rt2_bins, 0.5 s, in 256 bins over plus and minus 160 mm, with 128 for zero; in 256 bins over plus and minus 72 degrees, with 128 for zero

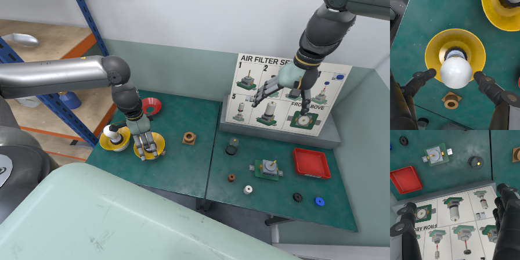R 557 -89 1113, 0 0 -100, 0 100 0, 126, tips 0 -75 145, 23 74 147, 0 74 147, -23 74 147. L 373 352 923, 0 0 -100, 74 67 0, 61, tips 0 40 144, 23 -102 130, 0 -39 146, -23 -97 134. Base. Camera 122 29 1491, 53 21 -82, 37 -93 0

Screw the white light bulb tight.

0 128 128 128 128 128 128 0 128 128 128 128 128 128 128 128 128 128 128 128 128 128 127 128 128 128 154 128 122 128 128 128 128 128 134 128 128 126 126 128 128 128
